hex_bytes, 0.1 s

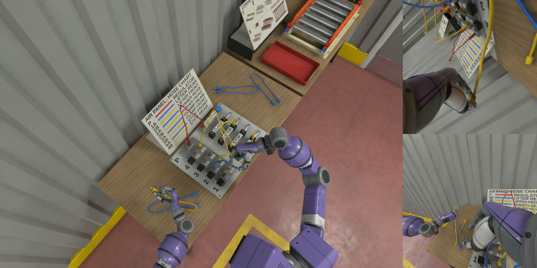R 122 1178 404, -35 73 -59, -86 0 51, 13, tips 15 27 124, 15 67 125, 7 43 74, -10 40 66. L -244 1341 337, -93 -3 37, -37 0 -93, 1, tips 16 -36 124, 18 -60 126, 7 -45 63, -10 -44 56. Base. Camera 2370, -2 90 43, 100 2 0

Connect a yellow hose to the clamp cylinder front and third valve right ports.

80380680A800800800DC18008008008008008008008008008008008006FF8127E283F72E7F2FFE8067E27E68108327DD800800800800800800800800800
